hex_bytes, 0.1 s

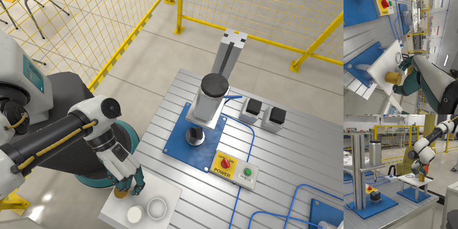R -142 530 31, -22 77 -60, 94 1 -34, 55, tips 15 15 124, 23 85 125, 6 84 125, -10 40 65, -21 39 59. Camera 716, 0 90 43, 100 0 0

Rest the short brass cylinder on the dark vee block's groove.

8188018498008008006187FA79780780082A8007FF82680E8008008007FD7FD80C
